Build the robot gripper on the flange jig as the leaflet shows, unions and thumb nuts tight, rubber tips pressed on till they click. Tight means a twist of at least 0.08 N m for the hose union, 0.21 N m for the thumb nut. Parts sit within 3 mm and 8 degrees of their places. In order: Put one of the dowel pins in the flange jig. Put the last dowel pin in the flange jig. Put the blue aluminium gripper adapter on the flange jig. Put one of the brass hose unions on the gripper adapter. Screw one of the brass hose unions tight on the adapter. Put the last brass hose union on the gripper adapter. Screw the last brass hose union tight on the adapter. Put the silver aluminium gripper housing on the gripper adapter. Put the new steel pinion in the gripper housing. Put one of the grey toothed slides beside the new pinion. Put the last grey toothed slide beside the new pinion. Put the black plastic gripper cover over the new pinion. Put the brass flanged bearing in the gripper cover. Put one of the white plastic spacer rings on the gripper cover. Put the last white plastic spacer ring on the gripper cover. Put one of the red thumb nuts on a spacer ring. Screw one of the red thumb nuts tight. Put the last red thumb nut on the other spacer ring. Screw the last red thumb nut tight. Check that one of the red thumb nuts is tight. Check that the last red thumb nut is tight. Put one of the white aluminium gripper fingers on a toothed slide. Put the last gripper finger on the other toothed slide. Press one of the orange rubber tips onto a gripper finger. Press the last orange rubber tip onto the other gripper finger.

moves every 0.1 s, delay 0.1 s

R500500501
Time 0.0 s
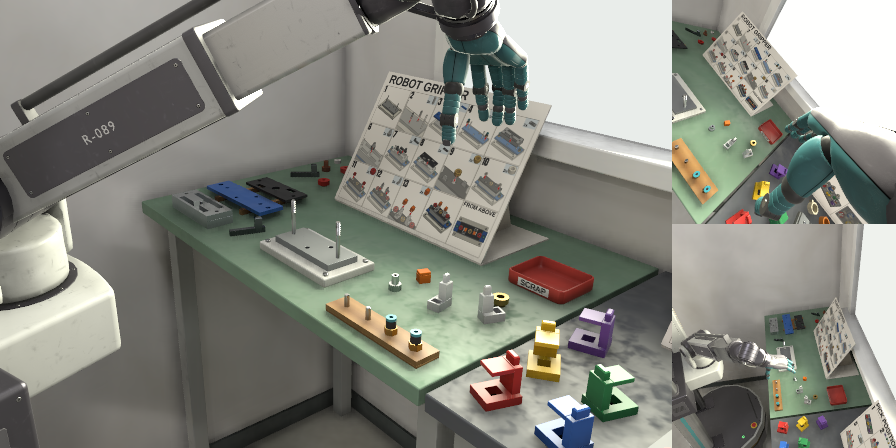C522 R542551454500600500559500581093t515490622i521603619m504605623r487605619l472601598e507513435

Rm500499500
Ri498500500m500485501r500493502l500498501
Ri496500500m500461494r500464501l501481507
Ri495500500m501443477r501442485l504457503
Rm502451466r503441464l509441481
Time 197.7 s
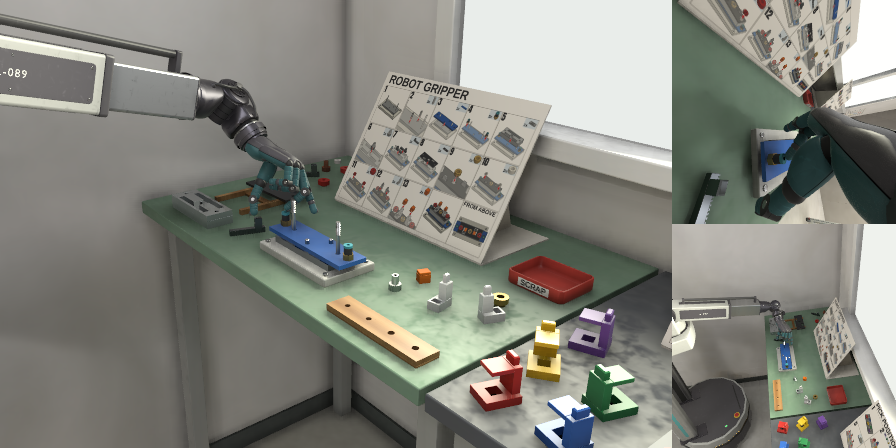C522 R478616553499590456599494486074t515491622i524603619m505557615r492531578l482532570e436565558

hold
Rm503576492
R502502500t500502500i500499500m500505498
R495492503502497500500t500506500i500496501m498472510
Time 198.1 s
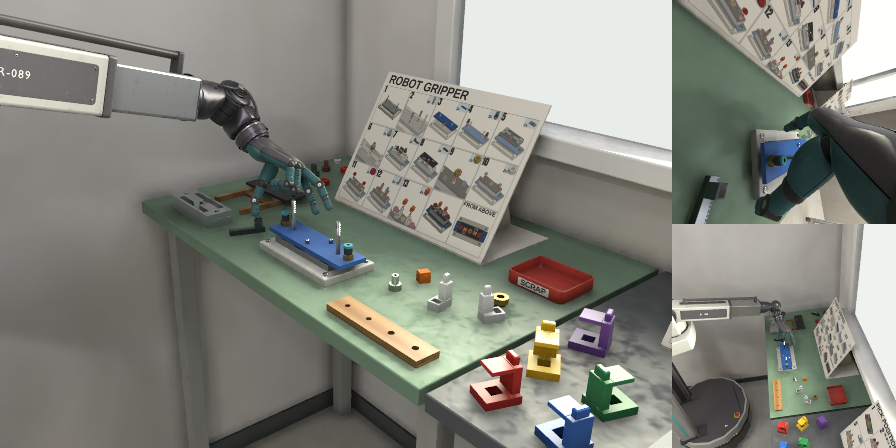C522 R479617553499590455599494486093t515491622i524603619m508629613r492531578l482532570e436565558

R490484507503494500500t500509500i500493502m498467510
R479482515506490501500t500510500i500491502m499477504
R468485523509485501500t500505500i500494502m500486501
R460490527511481502500t500505500i500494501m500495500
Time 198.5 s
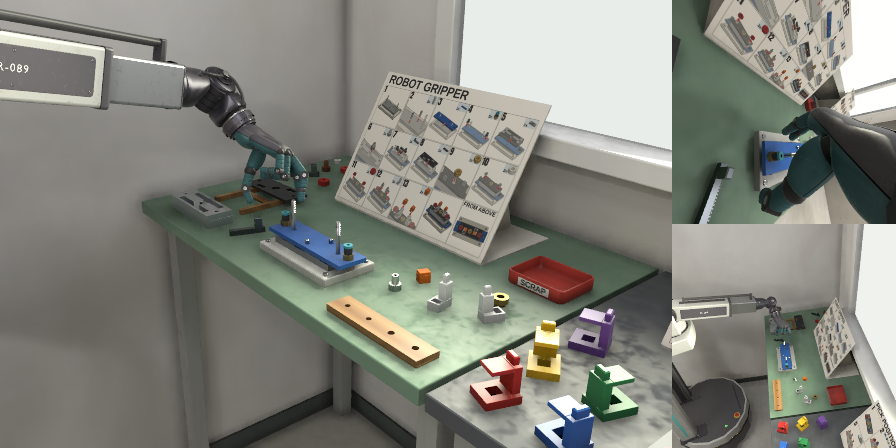C522 R470610560504593464600496500078t515501622i524594622m506594623r492531578l482532570e426557555

R458494528512478503500t500501500i500496501m500501500
R457495529513476505500m500501500r500500499l501500500
R459496529514476506500t500501500i500500501m500498500r499500500l500500501
R461497529513478507500m500497500l500500501
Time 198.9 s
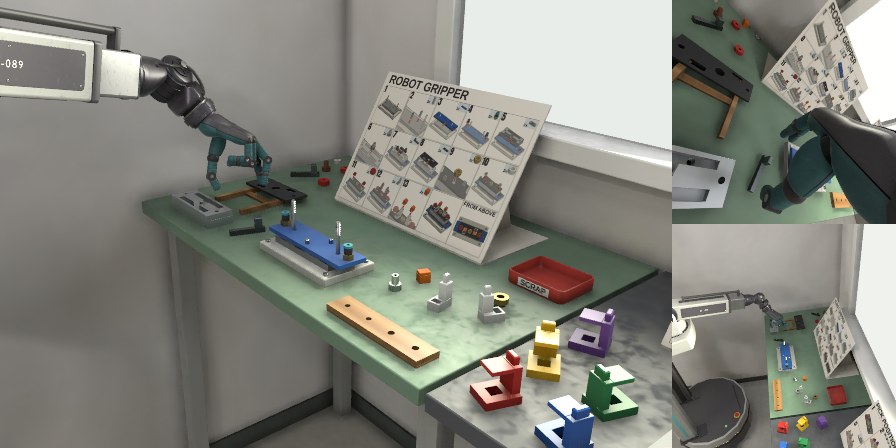C522 R450607575508599486593498537073t515504622i524591623m506593623r491531578l482532570e410553548

R462500529511480507500m500497500
R466505528509483506500
R471510524507486506500r500500499
R481515516505491505500
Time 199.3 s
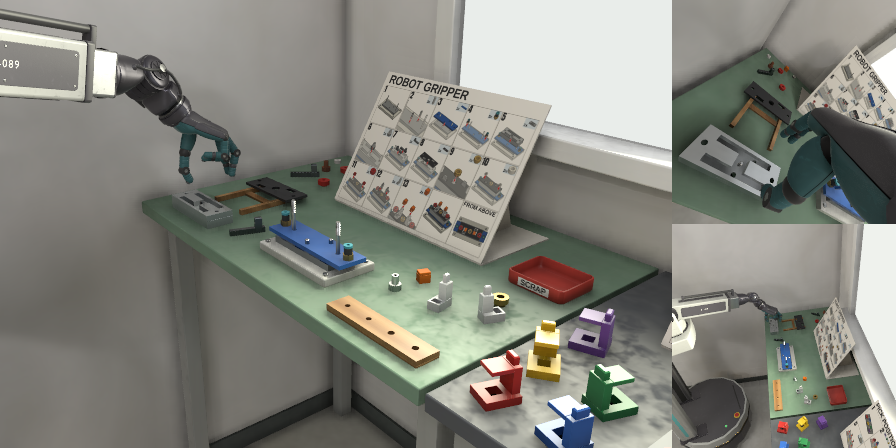C522 R437609585503600497583500556071t515504622i524591623m506591623r491531578l481532571e403553547

R490518508503494503500
R496514503
R499506501501499501500
R501502500
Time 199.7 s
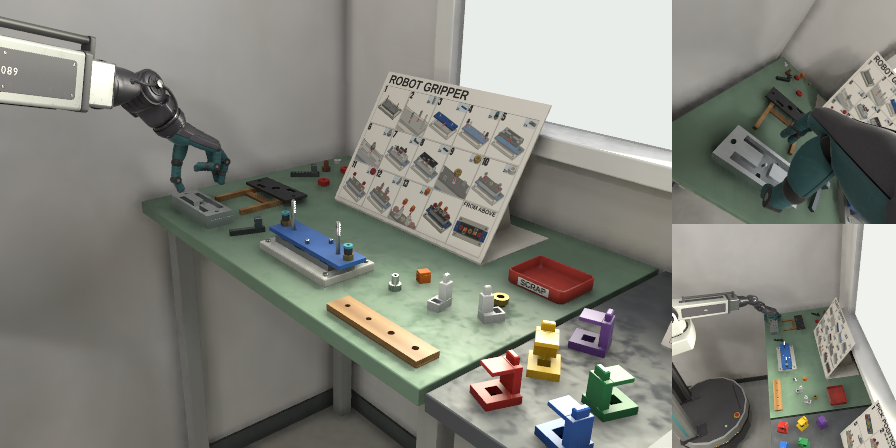C522 R434614587500600500580500560071t515504622i524591623m506591623r491531578l481532571e402557547

hold
hold
hold
R501511500
R500522500
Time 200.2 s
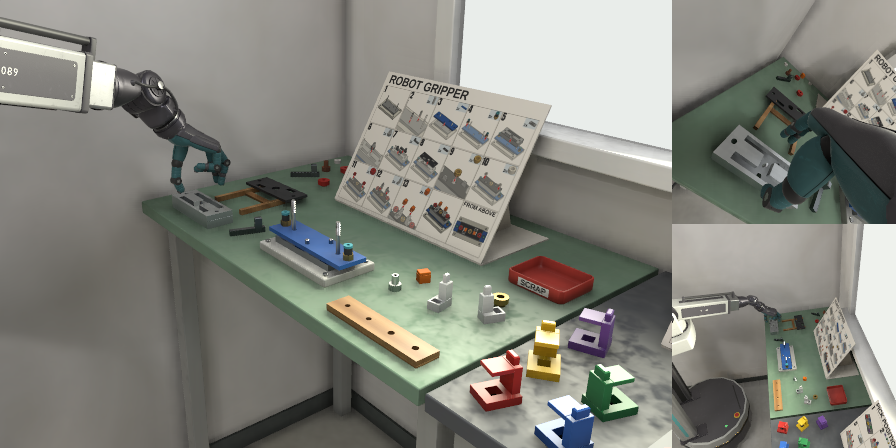C522 R434615587500600500580500560071t515504622i524591623m506591623r491531578l481532571e403559547

R500524501
R501521500
R501517500
R500513500
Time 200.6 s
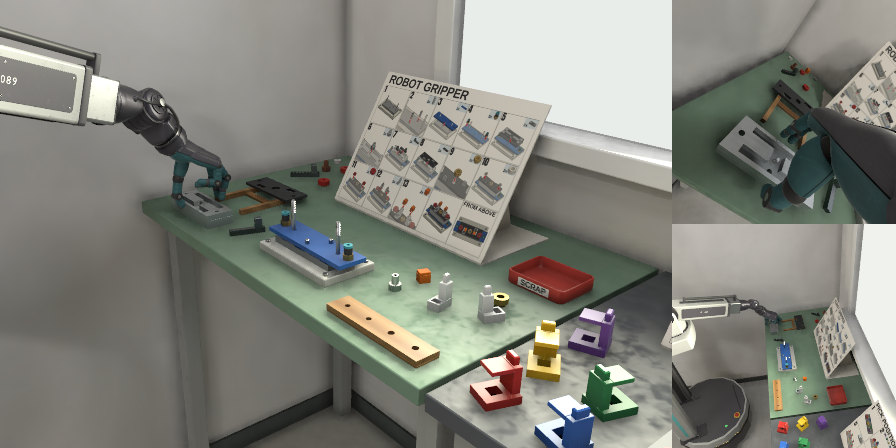C522 R434625587500600500580500560071t515504622i524591623m506591623r491531578l481532571e403567547

R500507500
hold
hold
hold
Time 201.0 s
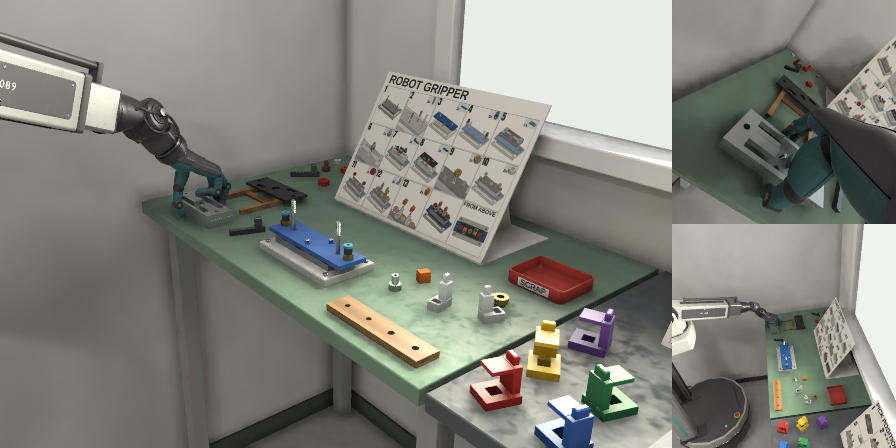C522 R434627587500600500580500560071t515504622i524591623m506590623r491531578l481532571e403568547

Rt500503500i500497500m500497500
Rt500504500i500495500m500495500
Rt500504500i500494500m500495500
Rt500503500i500493500m500495500
Rt500503500i500493500m500495500
Rt500503500i500498500m500495500
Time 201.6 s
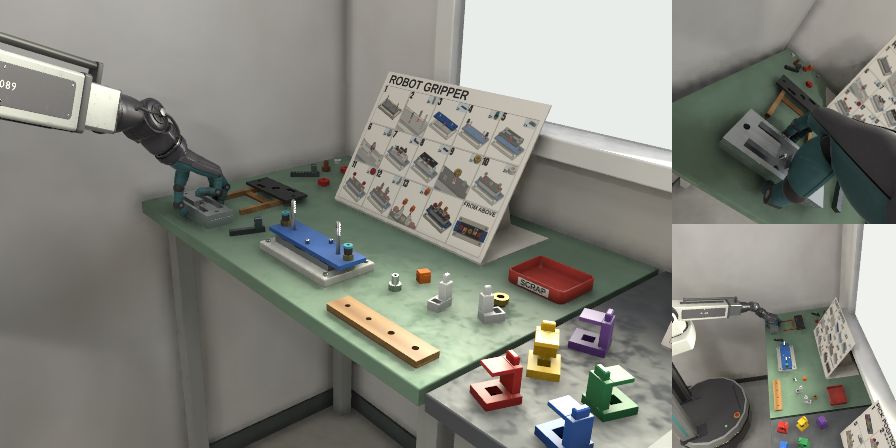C522 R434627587500600500580500560059t515510622i524583623m506583623r491531578l481532571e403568547

Rt500503500m500495500
Rt500503500m500500499
Rt500505499i500495500m500497499l501500500
Rt501518497i499488500m500489498r501499496l501500497
Rt502530493i498481498m499482496l502499496
Rt503533491i498480498m499481495r500499496
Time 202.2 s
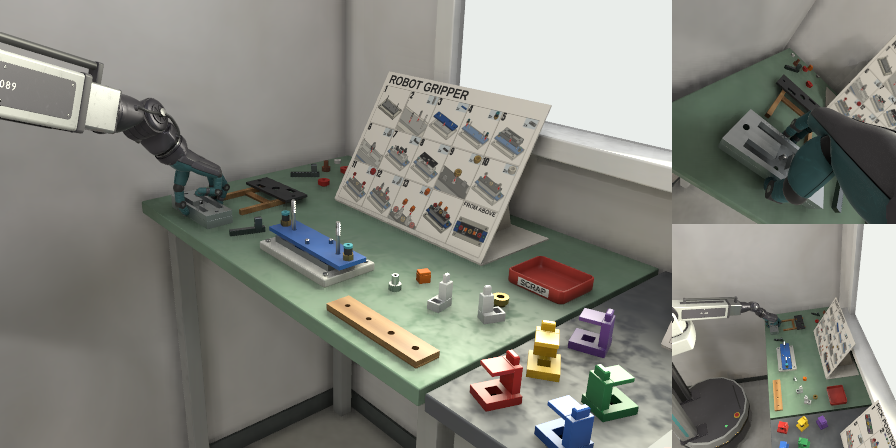C522 R434627587500600500580500560053t515513622i524581623m506581623r491531576l482532569e403568547

Rt503535490i498479497m499480495r500499496l502500496
R501497500m500481495r500499496l502500496
R501491500r500499496l501499496
R501486501r500499496l501499496
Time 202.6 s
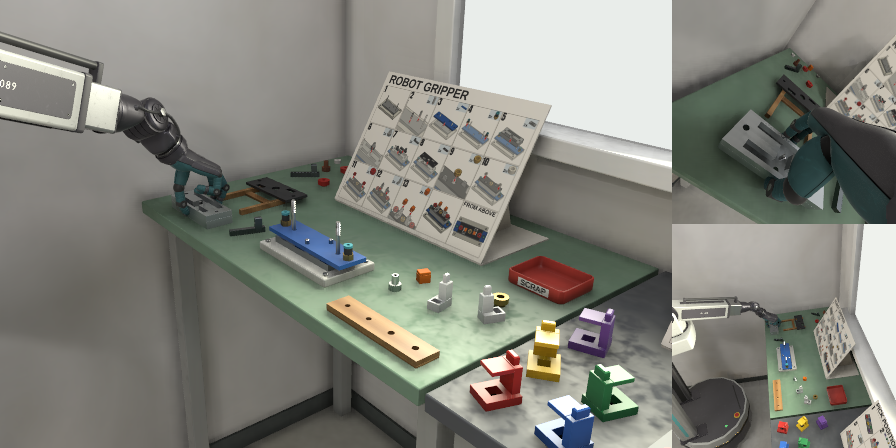C522 R434626587500600500580500560052t515513622i523580623m506580623r492530572l484531563e403567547

R501482501
R501483500r500499496l500500497
hold
R501496500r500500496l500500498
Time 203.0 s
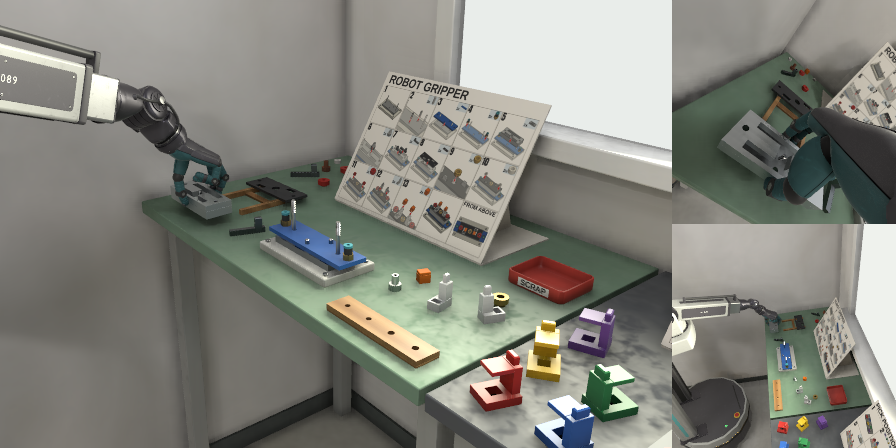C522 R434621587500600500580500560052t515513623i523580623m506580623r492528568l483530559e402563547

hold
hold
R502486500r500500497l500501500
R504472499
R507461495
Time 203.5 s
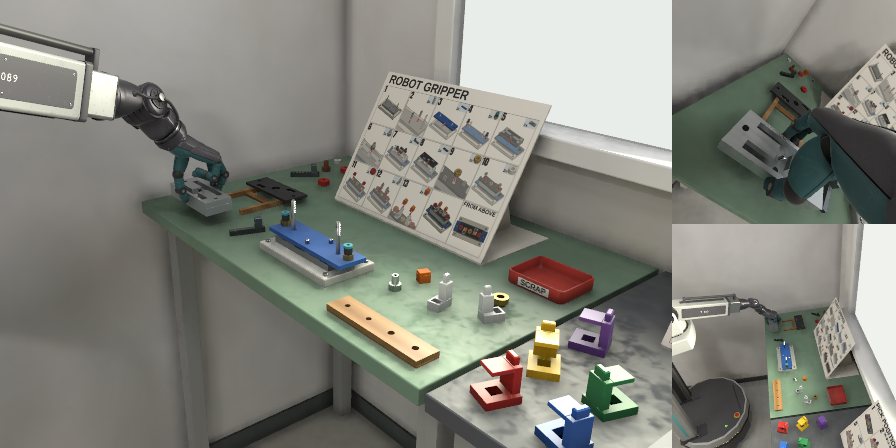C522 R434617587500600500580500560052t515513623i523580623m506580623r492528565l483531557e403558547

R512455489
R522454480500501501500
R532459472
R540474466
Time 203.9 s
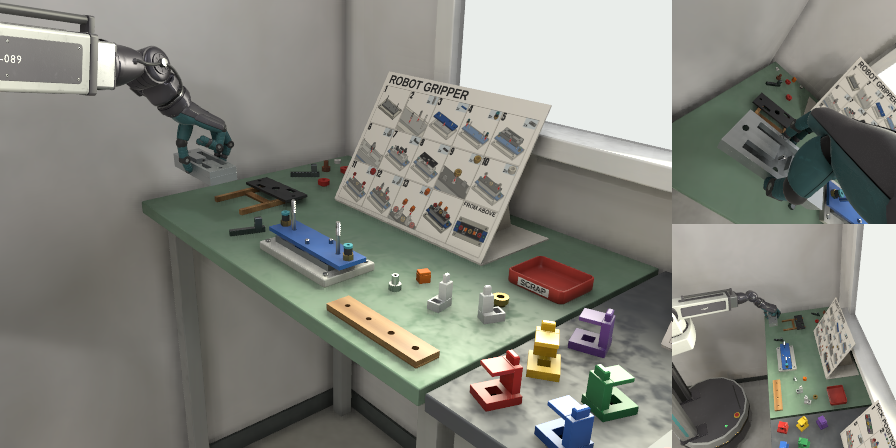C522 R441599581499600500580501560052t515513623i523580623m506580623r492528564l483531557e409543539

R546487462499500500500
R548494459
R547497456
R546498456
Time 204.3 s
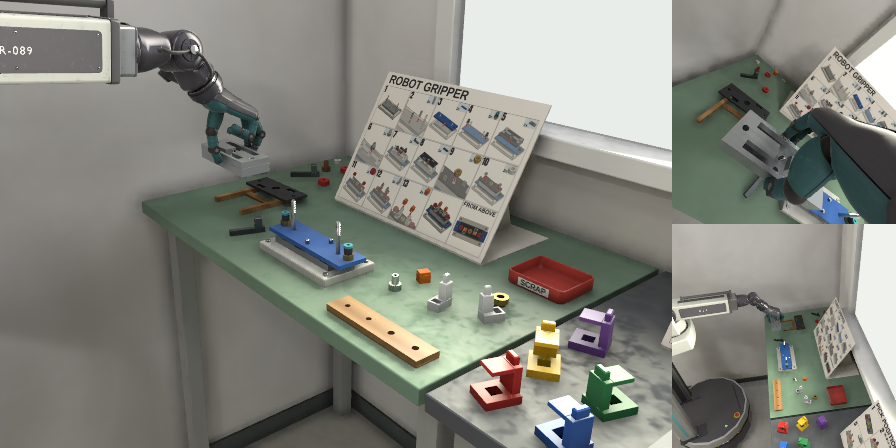C522 R460594564498600500580502560052t515513623i523580623m506580623r492528564l483531557e425540526

R546499457499500500500
R545498460
R542498463
R538500466
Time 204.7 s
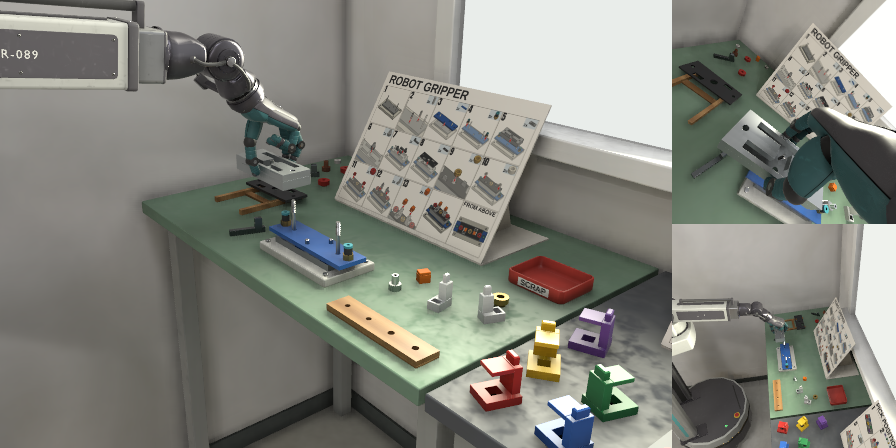C522 R479594546498600499580502560052t515513623i523580623m506580623r492528564l483531557e441540512

R534504469
R528509475
R520512482
R510514491
